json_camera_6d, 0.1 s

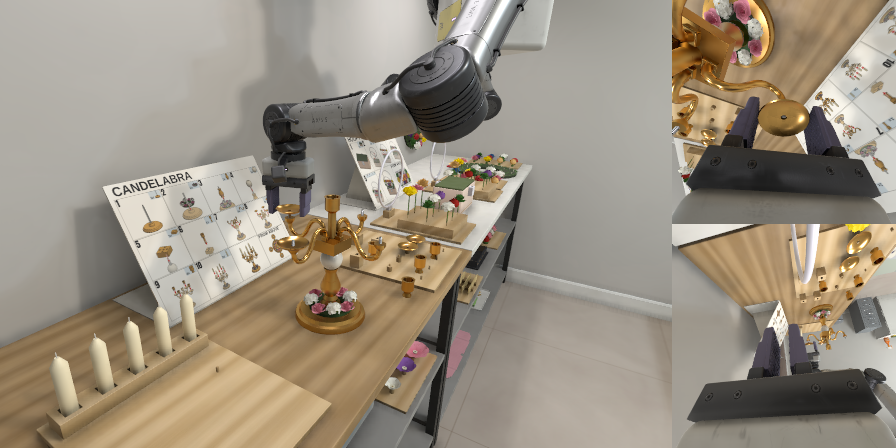R 134 -290 1303, -31 93 -18, 85 19 -48, 15. L -98 -35 837, -2 94 35, -97 -11 22, 57. Base. Camera 473, 2 -94 -34
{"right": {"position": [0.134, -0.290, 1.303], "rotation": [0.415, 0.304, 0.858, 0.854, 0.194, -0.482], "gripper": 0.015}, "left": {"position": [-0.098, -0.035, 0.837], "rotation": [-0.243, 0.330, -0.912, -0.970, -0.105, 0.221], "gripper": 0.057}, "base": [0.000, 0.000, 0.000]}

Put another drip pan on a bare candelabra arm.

{"right": {"position": [0.134, -0.290, 1.303], "rotation": [0.415, 0.304, 0.858, 0.854, 0.195, -0.482], "gripper": 0.015}, "left": {"position": [-0.097, -0.030, 0.839], "rotation": [-0.243, 0.329, -0.912, -0.970, -0.105, 0.220], "gripper": 0.051}, "base": [0.000, 0.000, 0.000]}
